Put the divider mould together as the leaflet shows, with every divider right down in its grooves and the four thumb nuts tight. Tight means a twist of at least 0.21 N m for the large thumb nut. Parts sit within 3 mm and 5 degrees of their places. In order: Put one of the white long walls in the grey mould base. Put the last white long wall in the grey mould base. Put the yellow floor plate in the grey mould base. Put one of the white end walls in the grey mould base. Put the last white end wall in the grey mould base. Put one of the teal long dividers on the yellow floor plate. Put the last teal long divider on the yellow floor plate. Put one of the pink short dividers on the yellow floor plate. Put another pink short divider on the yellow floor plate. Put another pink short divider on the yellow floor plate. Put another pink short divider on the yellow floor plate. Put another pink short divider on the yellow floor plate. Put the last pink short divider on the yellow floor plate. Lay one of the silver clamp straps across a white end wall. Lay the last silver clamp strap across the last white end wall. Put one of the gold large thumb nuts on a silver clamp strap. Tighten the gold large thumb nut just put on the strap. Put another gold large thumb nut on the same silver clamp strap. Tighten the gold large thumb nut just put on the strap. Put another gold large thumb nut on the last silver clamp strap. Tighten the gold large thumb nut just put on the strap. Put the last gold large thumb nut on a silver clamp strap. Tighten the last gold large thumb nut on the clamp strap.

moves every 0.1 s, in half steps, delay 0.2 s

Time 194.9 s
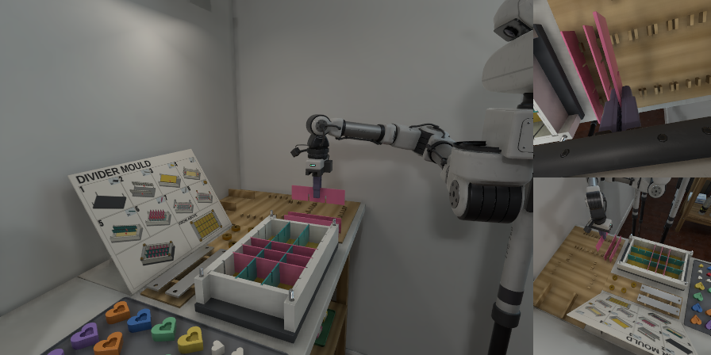C514 R539571480500600500542500591002e628525481

R467496428
R464498420
R461500417
R460502415
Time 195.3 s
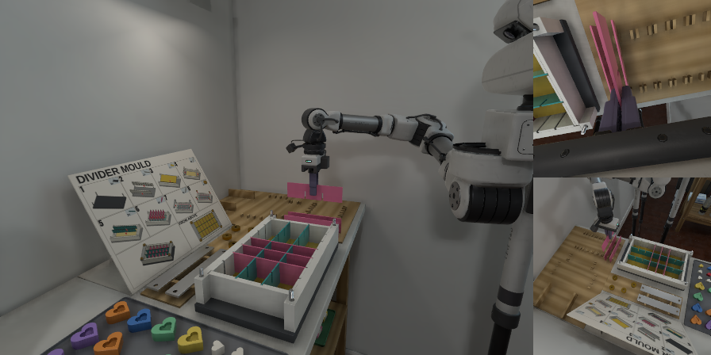C514 R533568468500600501542500591002e621521481

R463502419e439502503
R465500418
R463500419
R460500415
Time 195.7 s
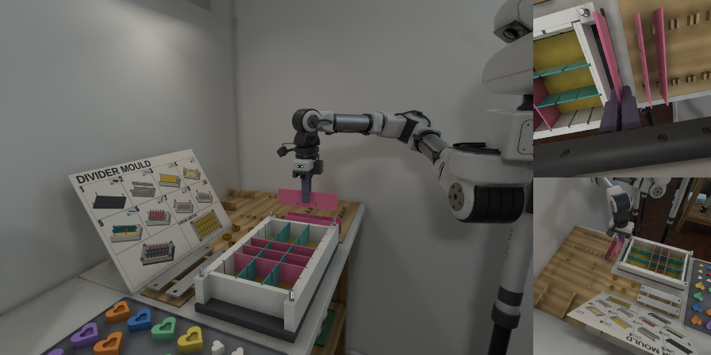C514 R526568450500600501542500591002e608520481

R456500414
R454502415
R454500417
R458498416
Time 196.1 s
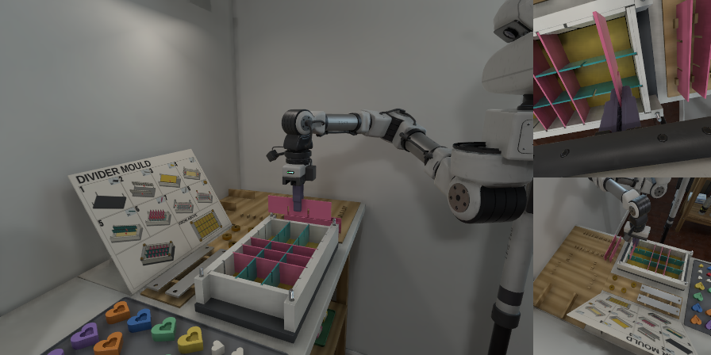C514 R517568433500600501542499591002e593516478

R459496418e425492471
R459496420e421506472
R463498417
R464500414
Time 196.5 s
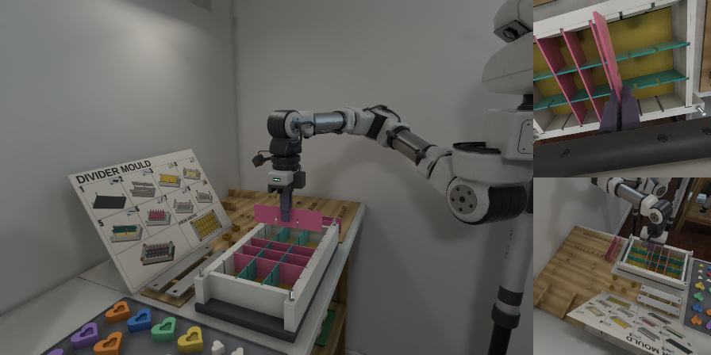C514 R508568416500600501542500591002e576514472

R463500419e429498456
R461498425
R465500435
R471500443e450514465
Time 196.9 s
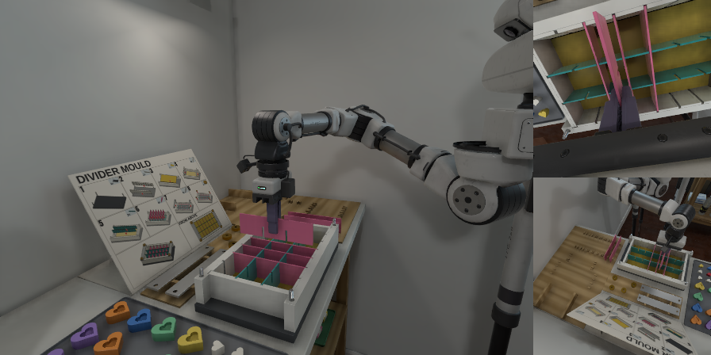C514 R501568399500600500542500591002e561514463

R478504454e455532476
R483508467
R488514478
R493516487
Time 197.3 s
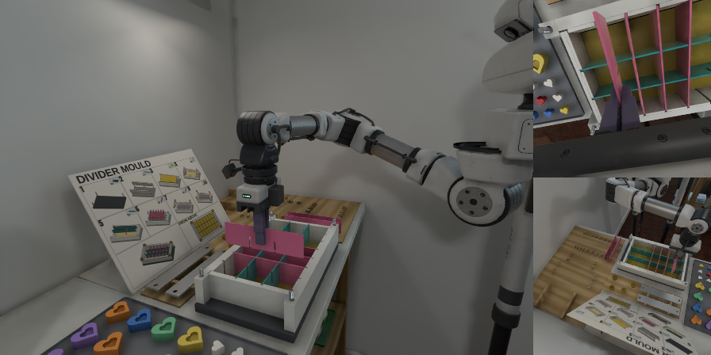C514 R495568388500600500542500591002e552517456

R496520493
R499522496
R500520500
R500516502
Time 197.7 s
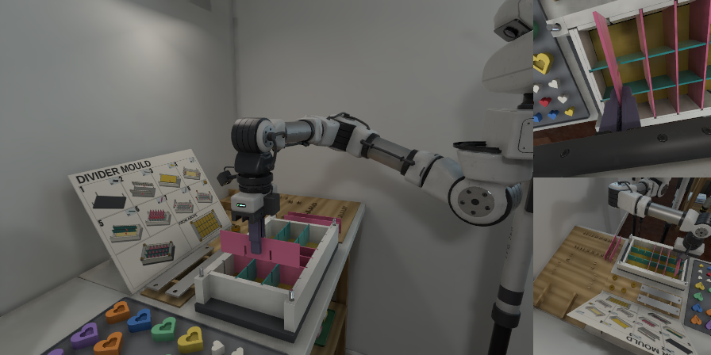C514 R494572385500600500542500591002e550519455

R500510502
hold
hold
hold
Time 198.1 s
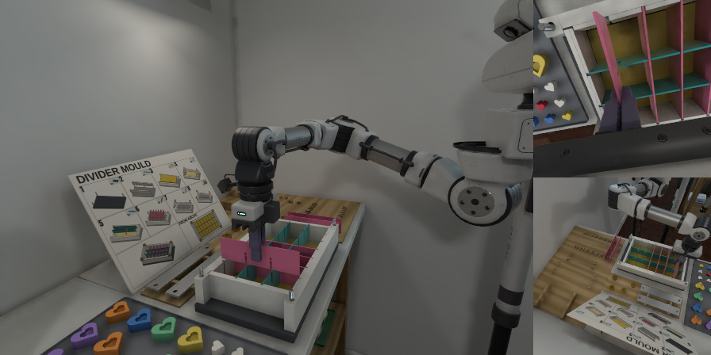C514 R494575385500600500542500591002e550520456

R500502502
R501506504
R501510504
R500508502
R500508502
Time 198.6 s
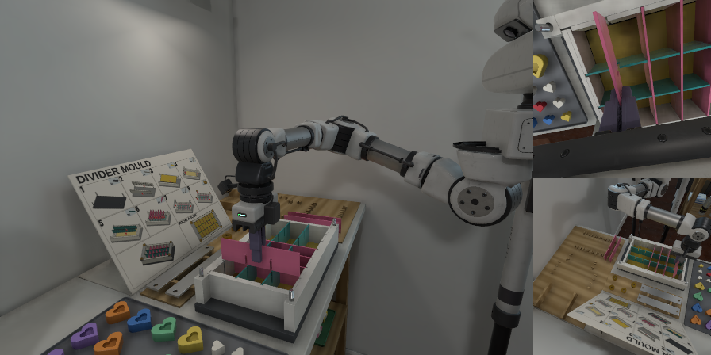C514 R494576386500600500542500591002e551521456

R500506502
R500508500
R500508500
hold
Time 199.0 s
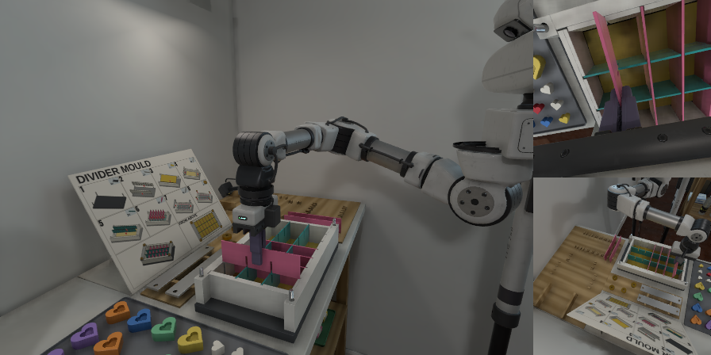C514 R494578386500600500542500591002e551521457

hold
hold
R502508500
R502518500
R500522498
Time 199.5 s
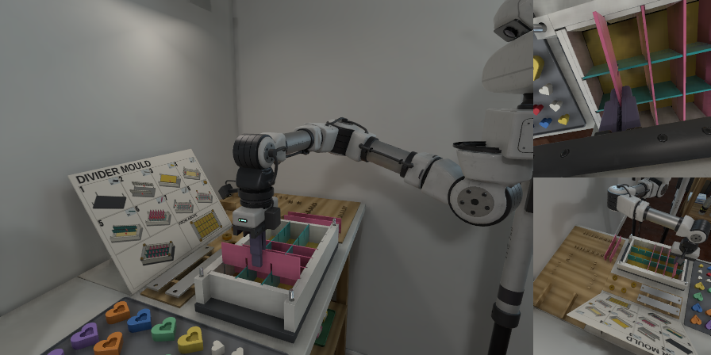C514 R494578386500600500542500591002e551522457

R500520498
R500514500
R500510502
R499506502
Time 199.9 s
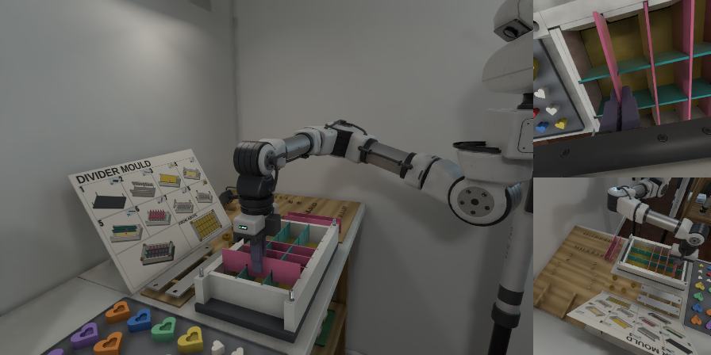C514 R494583386500600500542500591002e550523457

R500506500
R500506500
R500506500
R500504500
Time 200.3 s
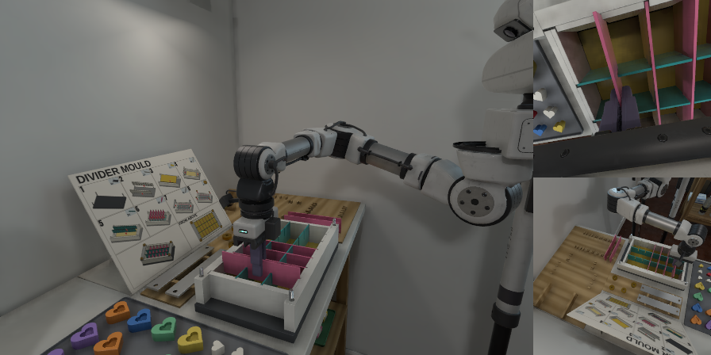C514 R494584386500600500542500591002e550524457

hold
hold
hold
R500506500
R500514500
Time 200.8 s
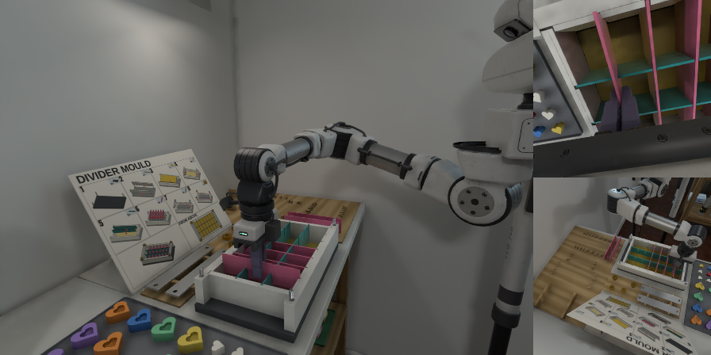C514 R494585386500600500542500591002e550524457

R500520500
R500520500
R500516500
R500512500
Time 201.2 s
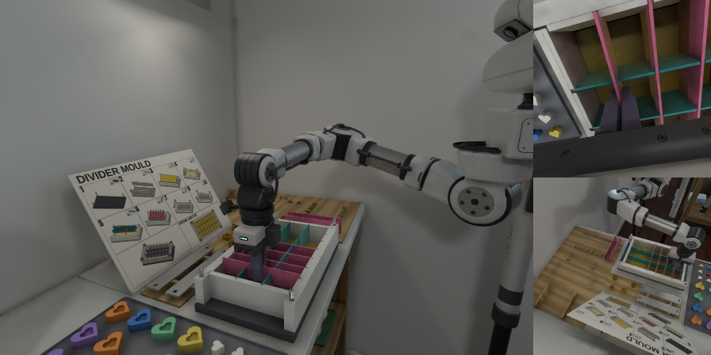C514 R494588386500600500542500591002e550526457

R500508500
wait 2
R500502500500500502518
R500500500
hold
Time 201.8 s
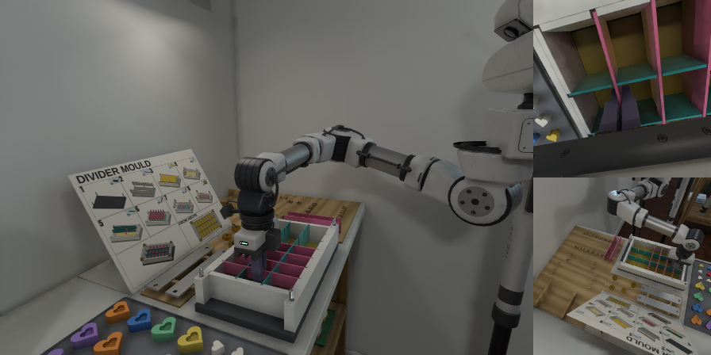C514 R494589386500600500542500591002e549526457

R498500500500500500500
hold
hold
hold
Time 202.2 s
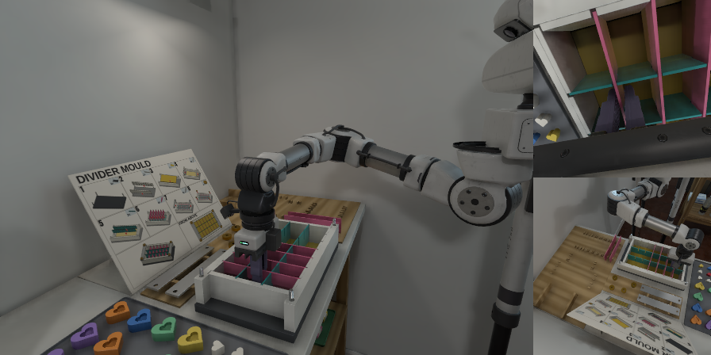C514 R494589386499600500541500591020e549526457

hold
hold
R500486500e500500500
R500470498
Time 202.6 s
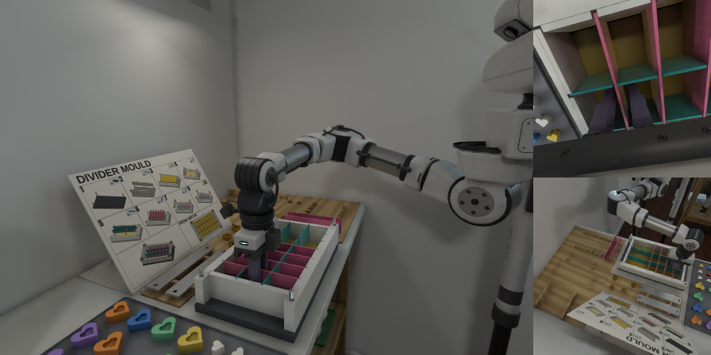C514 R494589386499600500541500591020e550526457

R500454498
R500446500
R503436505
R508436516
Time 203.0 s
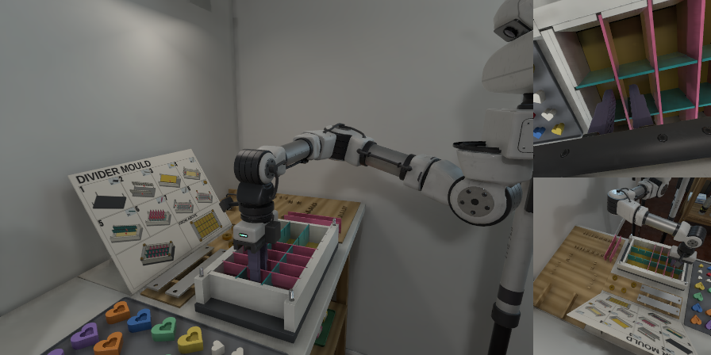C514 R494582386499600500541500591020e550523457

R518450541
R528472563
R536488578
R539496583
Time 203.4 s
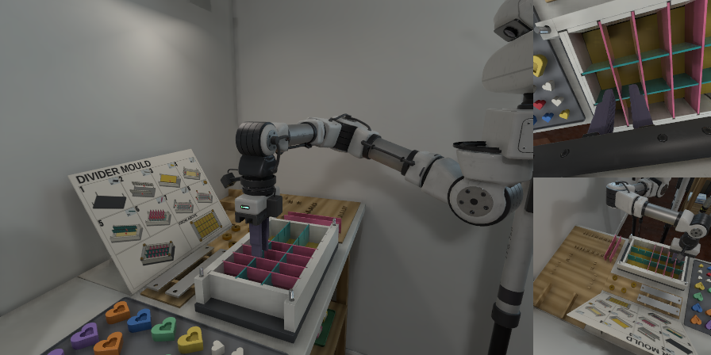C514 R496571391499600500542500591020e557519461

R542500586e573514552
R545500588
R545500590
R545502588
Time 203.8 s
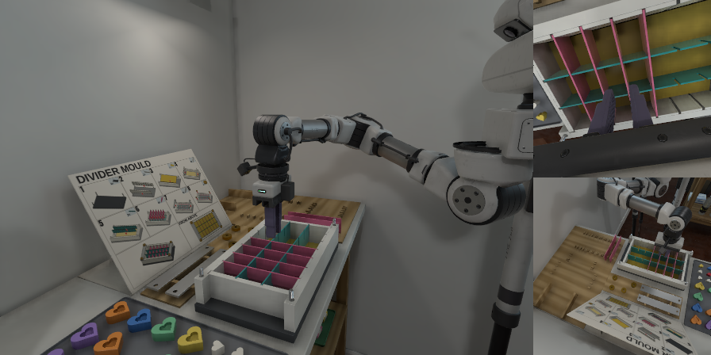C514 R506570411499600500541500591020e572521472

R544502584
R541502580
R541500580
R539500583e571520519
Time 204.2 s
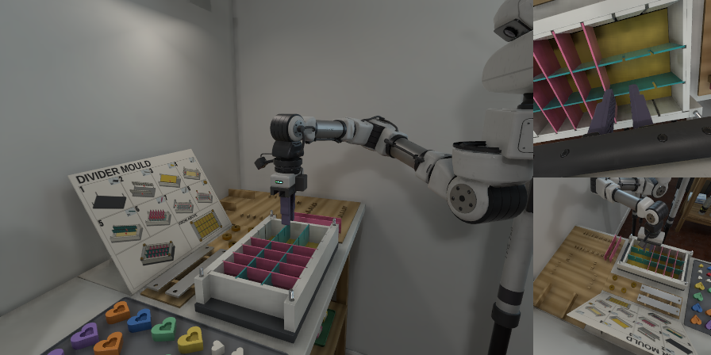C514 R514570426499600500541500591020e589523479

R539498583
R539498581
R540500585
R541502589e576484499
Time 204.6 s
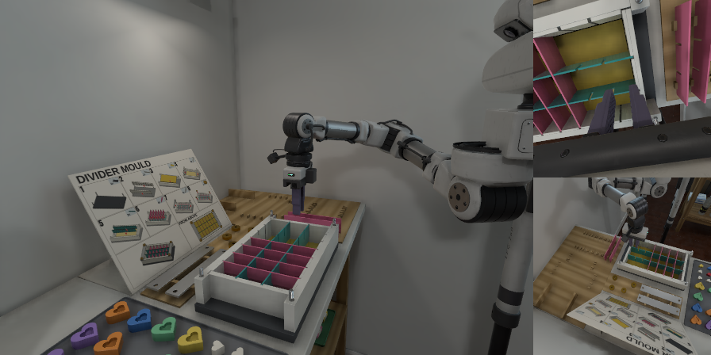C514 R523570446499600500541500591020e604527483

R543502590
R542500586
R534508572
R525518558
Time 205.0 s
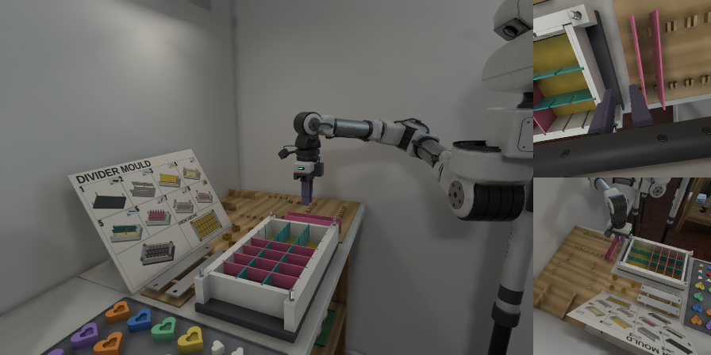C514 R531570461499600500541500591020e619526483

R515532535
R509540520
R504540509
R501534504
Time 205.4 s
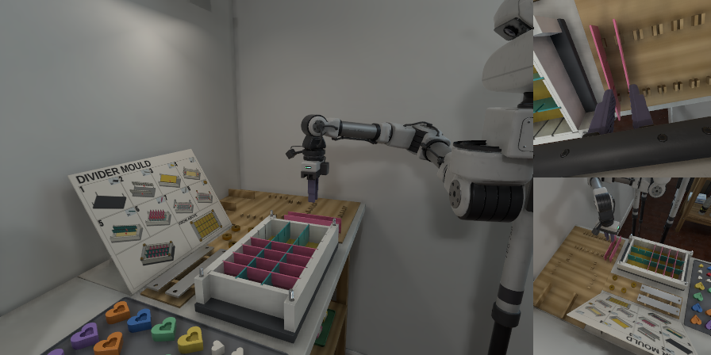C514 R535576472499600500541500591020e625530483

R500526498
R501520498
R501512498
R500504500500502500500
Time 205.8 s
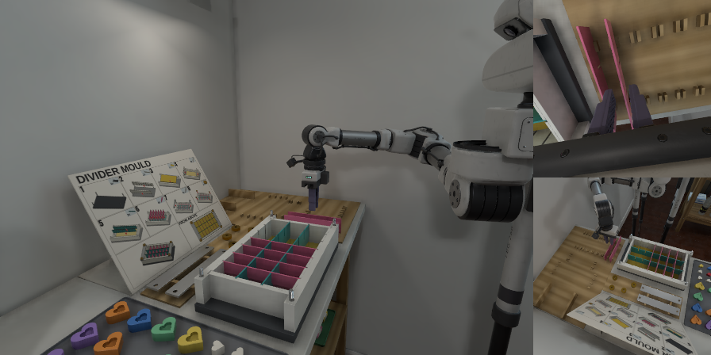C514 R536582473499600500541500591020e625533483

hold
hold
R500510500
R500522500500500500503
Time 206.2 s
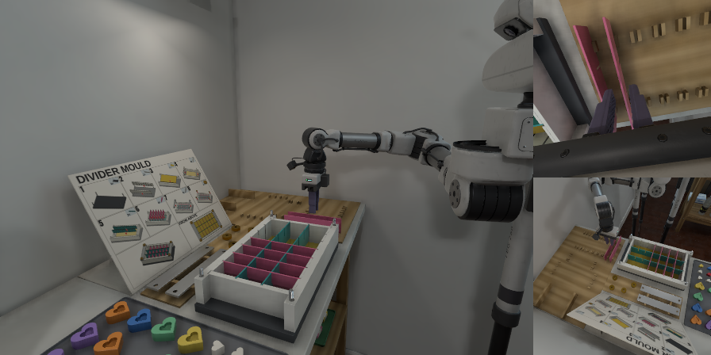C514 R536583473499600500542500591020e625533483

R502534501
R502538501
R500534500
R498528499502500500503
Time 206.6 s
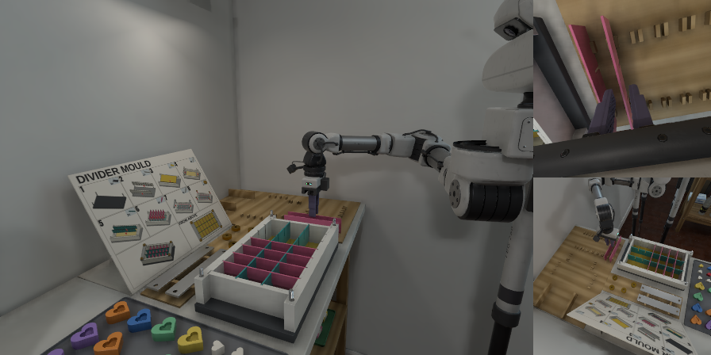C514 R536588473499600500542500591020e626536484

R498522499502500500495
R500516498
R500508500
R500502500500500500505
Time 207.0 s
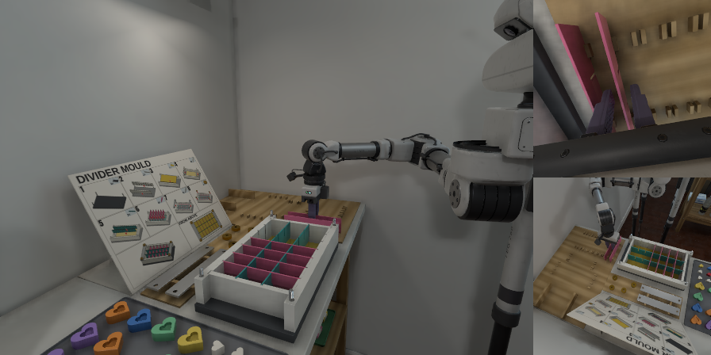C514 R536593472500600501542499591023e625538484

hold
R500500500500500500482
hold
hold
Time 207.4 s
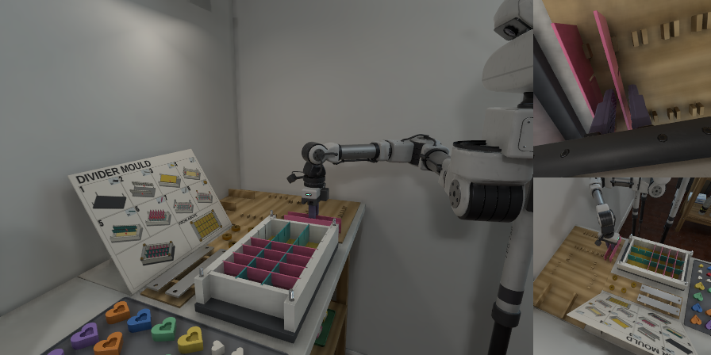C514 R536594472500600501542499591012e625538484

hold
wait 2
R500488500
R500474500
R500458500
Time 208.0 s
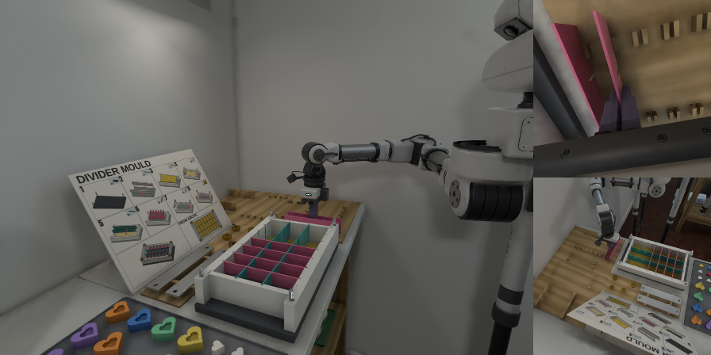C514 R536593472500600501542499591002e625538484

R500450500
R500446500
R500446502
R500444500
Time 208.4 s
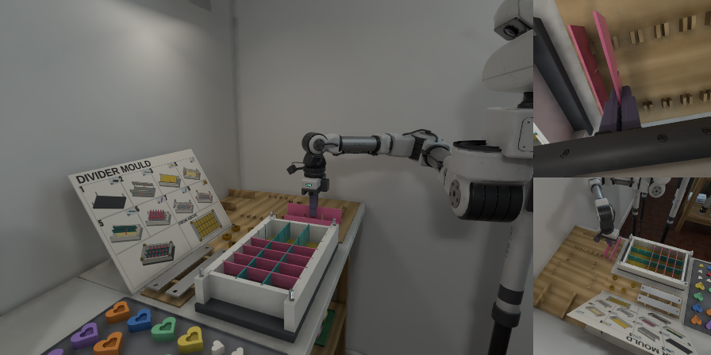C514 R536582472500600501542499591002e625533483

R499444496
R498450492
R495456489
R485470473
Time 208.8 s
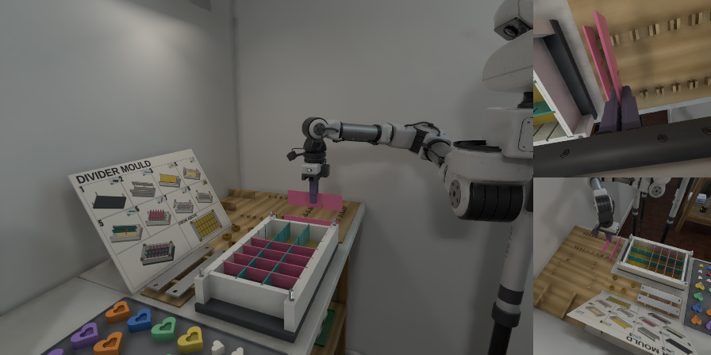C514 R536572472500600501542499591002e624527482

R472484453
R463496435
R458502424
R460502421498498500500
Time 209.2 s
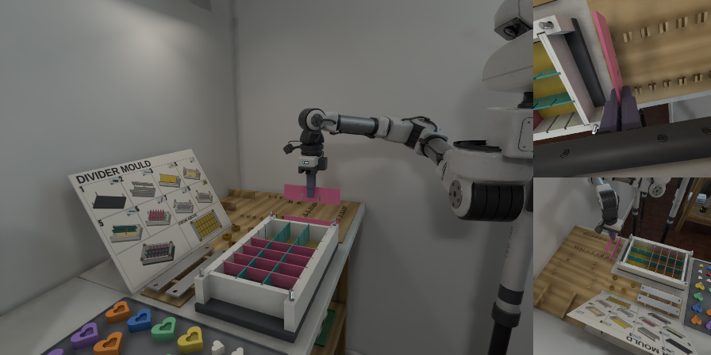C514 R531568463500600501542499591002e618523482

R460502423
R460502421
R459502420
R462500423e435492487
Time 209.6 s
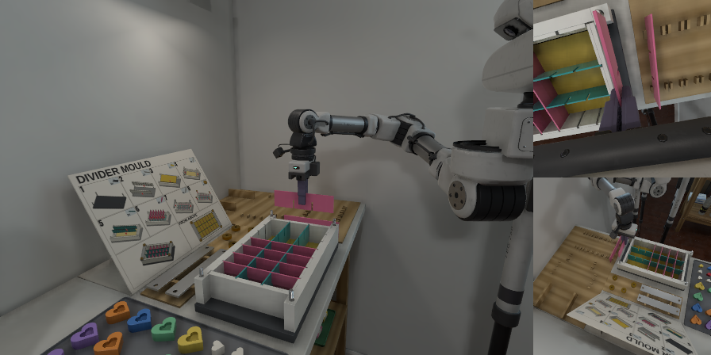C514 R522569447500600500541500591002e605520481

R468498430
R472498437
R474500445
R479506458
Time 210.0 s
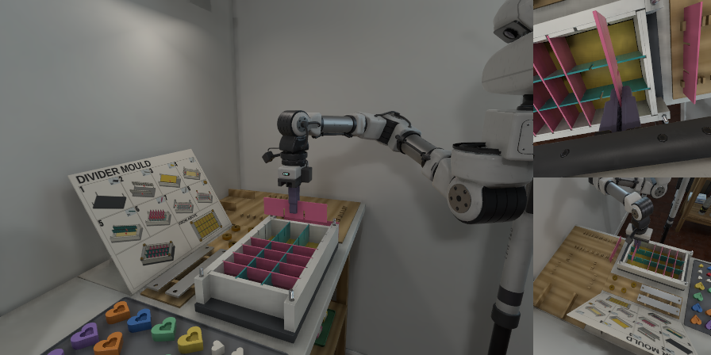C514 R515568432500600501541500591002e593518478

R484508471
R491512482
R497516488
R500520494
